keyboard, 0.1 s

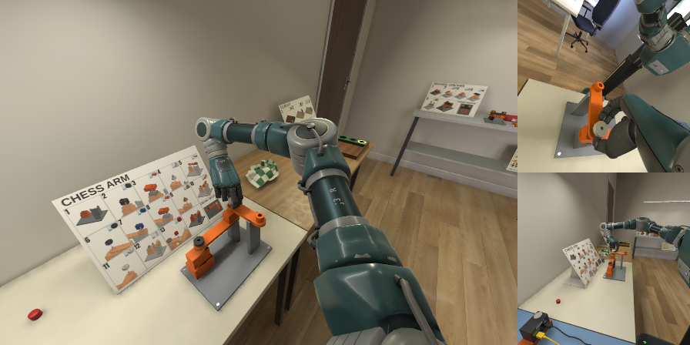R -82 405 470, 0 100 -1, 45 -1 -90, 32, tips 15 23 125, 24 71 125, 6 70 125, -10 40 66, -21 39 60. Base. Head -44 33. Camera 1367, 0 54 84, 100 0 0

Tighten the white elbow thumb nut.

> e1 x5 thumb 0 3 -1 index 0 -2 0 middle 0 -3 0
